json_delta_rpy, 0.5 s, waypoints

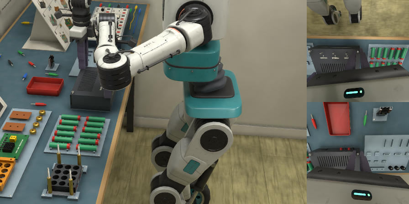R 434 -49 78, 0 0 -100, -22 -97 0, 16. L 325 151 78, 0 0 -100, -9 100 0, 16. Base. Camera 178 1660 984, -1 -85 -53, -100 -1 4

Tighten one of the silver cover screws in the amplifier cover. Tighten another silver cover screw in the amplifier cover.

{"right": {"position": {"x": -0.5, "y": 0.4, "z": 0.1}, "rotation": {"roll": 0.0, "pitch": 0.0, "yaw": 64.1}}, "left": {"position": {"x": -0.7, "y": 0.2, "z": -0.5}, "rotation": {"roll": -0.1, "pitch": 0.1, "yaw": 64.1}}}
